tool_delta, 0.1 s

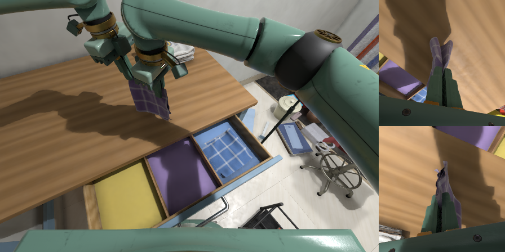R -88 328 332, -4 100 8, -47 5 -88, 3. L -180 303 379, 13 99 0, 46 -6 88, 3. Base. Head 0 57. Camera 1275, 0 84 54, 100 0 0

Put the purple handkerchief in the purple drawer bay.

R505496499501498485502 L494490499497502485497 B500500500
